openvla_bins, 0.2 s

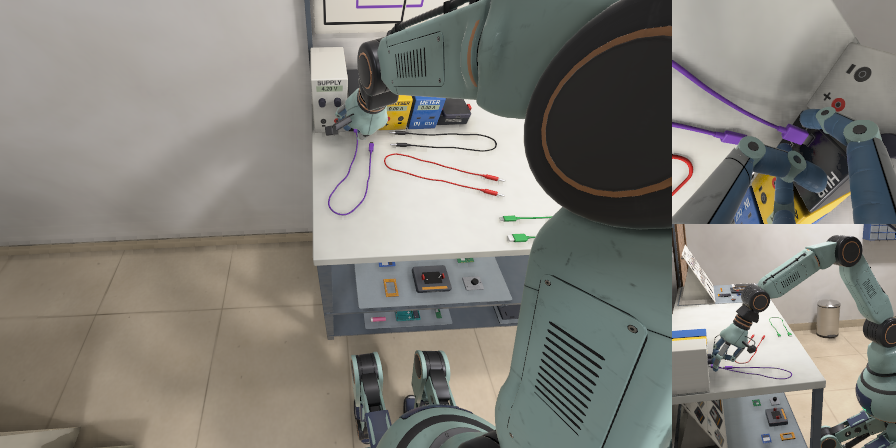R 54 -229 654, -10 6 99, -6 -100 5, 38, tips 0 28 102, 23 13 146, -23 13 147. Base. Camera 451, 0 -55 -84

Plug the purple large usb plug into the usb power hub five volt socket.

129 133 126 146 136 134 67 128 128 128 128 128 128 128 128 128 128 128 128
